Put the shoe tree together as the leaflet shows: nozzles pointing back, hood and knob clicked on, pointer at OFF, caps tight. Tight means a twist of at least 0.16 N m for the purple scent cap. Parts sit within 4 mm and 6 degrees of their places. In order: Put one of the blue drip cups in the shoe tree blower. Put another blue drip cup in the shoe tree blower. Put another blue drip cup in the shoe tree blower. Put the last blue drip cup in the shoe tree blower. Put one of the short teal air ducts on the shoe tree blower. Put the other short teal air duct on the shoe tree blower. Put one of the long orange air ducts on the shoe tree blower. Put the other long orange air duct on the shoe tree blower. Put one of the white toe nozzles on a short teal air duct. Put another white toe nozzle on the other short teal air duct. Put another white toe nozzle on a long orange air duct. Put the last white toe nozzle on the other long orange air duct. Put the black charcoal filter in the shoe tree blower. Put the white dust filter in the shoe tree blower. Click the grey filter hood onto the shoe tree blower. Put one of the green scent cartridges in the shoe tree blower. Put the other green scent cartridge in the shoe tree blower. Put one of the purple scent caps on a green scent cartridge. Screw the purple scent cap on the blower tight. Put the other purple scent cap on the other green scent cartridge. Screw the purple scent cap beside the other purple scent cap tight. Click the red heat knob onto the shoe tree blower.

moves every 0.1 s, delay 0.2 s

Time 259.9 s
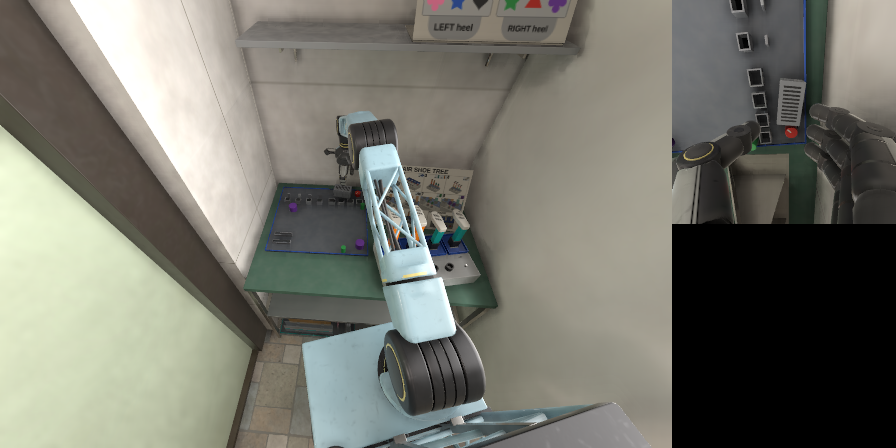C551 R513707495500600501521499598062t500456676i530542678m500541678r470542678e524596387

R499521502
R500509500
hold
hold
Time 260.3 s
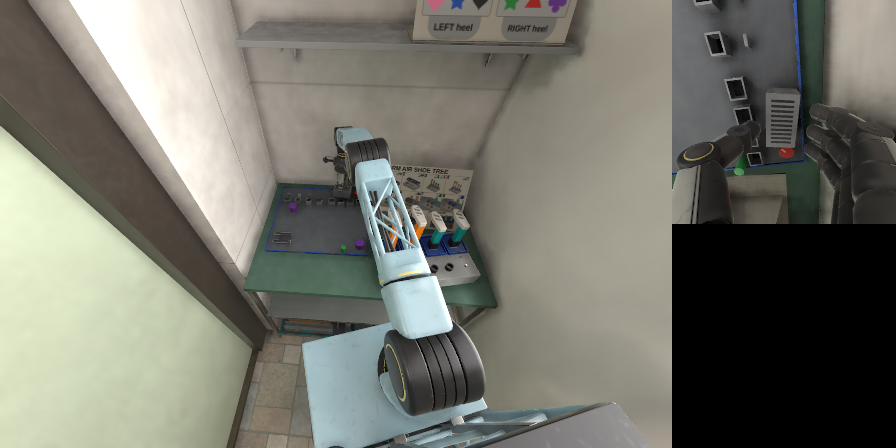C551 R511717498500600502522498597062t500456676i530542678m500541678r470542678e524605390

hold
R500501500
R501503499
R501506498
R501507497
